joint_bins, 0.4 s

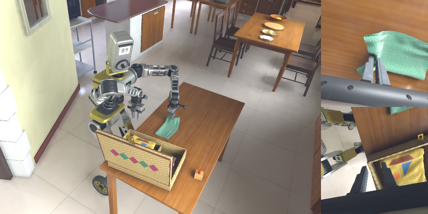R joints 140 24 -123 137 -60 55 0, 255 -87 200, 0 0 -100, 100 0 0, 32. L joints 83 50 -97 111 -101 84 62, 404 207 70, 0 7 -100, -1 -100 -7, 7. Torso joints 385. Base. Camera 967 -1192 1287, -35 72 -60, 87 49 8

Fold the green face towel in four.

128 128 128 128 128 128 128 73 137 103 132 127 134 149 151 12 128 128 128 128
